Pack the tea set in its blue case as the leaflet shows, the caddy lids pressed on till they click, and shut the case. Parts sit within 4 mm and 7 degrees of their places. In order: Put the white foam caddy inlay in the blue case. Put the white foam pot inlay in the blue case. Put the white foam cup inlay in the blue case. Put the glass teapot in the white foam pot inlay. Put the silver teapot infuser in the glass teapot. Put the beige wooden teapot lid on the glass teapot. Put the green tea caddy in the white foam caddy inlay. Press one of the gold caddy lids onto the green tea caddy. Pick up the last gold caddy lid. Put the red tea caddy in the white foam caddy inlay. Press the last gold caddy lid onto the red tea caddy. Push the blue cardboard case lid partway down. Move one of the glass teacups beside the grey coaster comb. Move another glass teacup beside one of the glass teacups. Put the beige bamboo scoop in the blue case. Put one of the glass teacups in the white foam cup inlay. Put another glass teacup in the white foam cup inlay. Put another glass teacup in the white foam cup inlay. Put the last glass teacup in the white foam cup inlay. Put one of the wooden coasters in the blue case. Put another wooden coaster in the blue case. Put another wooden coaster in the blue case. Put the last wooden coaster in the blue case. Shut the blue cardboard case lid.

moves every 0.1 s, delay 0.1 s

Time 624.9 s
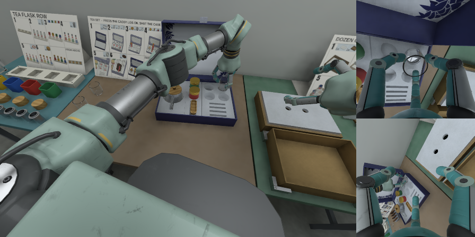C552 R596569323516563576484578439095t500444647i549528647m452528647e638524232 L559609387513598513580482557045t500530646i528484646m475486647e496555334 E522552

L498505498
L498505498
L498506498
L498506498
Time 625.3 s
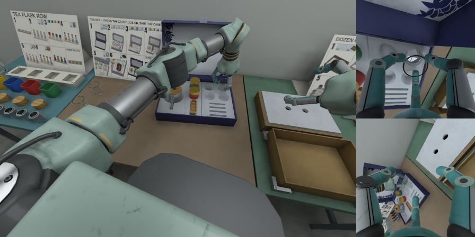C552 R596569323516563576484578439095t500444647i549528647m452528647e638524232 L559611387513598513580482557045t500530646i528484646m475486647e496557334 E522552

L498506498
L498505498
L498503498
L498502498
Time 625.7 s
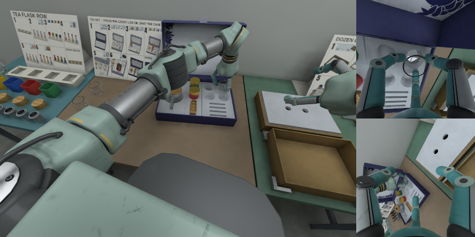C552 R596569323516563576484578439095t500444647i549528647m452528647e638524232 L559614387513598513580482557045t500530646i528484646m475486647e496558334 E522552

L498502498
L498502498
L498498498
hold
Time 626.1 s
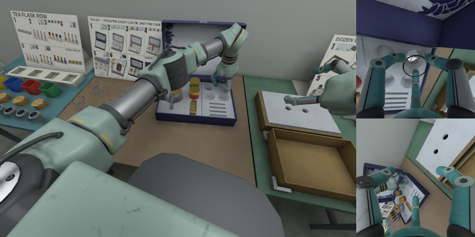C552 R596569323516563576484578439095t500444647i549528647m452528647e638524232 L559615387513598513580482557045t500530646i528484646m475486646e496559334 E522552

L498498499m510503497
hold
hold
hold
Lt500493498i490506497m508504497
